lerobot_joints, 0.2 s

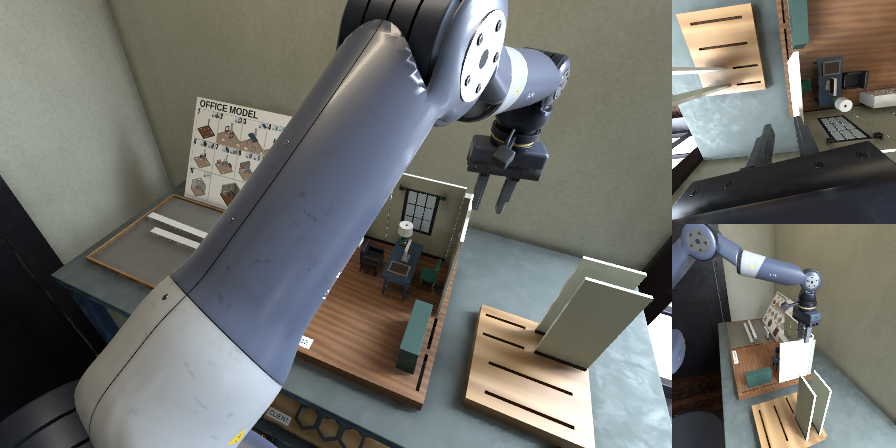R joints 21 61 41 0 78 151, 646 -224 272, 0 0 -100, -13 99 0, 30. Torso joints 595. Base. Camera 62 -156 660, 71 28 -65, 37 -93 1
{"j1.pos": 21.1, "j2.pos": 61.0, "j3.pos": 40.7, "j4.pos": 0.3, "j5.pos": 78.3, "j6.pos": 151.3, "grip.pos": 27, "t1.pos": 595.4, "forward.pos": 0.0, "left.pos": 0.0, "turn_left.pos": 0.0}

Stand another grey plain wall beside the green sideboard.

{"j1.pos": 23.2, "j2.pos": 61.9, "j3.pos": 39.0, "j4.pos": 0.3, "j5.pos": 79.3, "j6.pos": 140.2, "grip.pos": 27, "t1.pos": 595.4, "forward.pos": 0.0, "left.pos": 0.1, "turn_left.pos": 0.0}
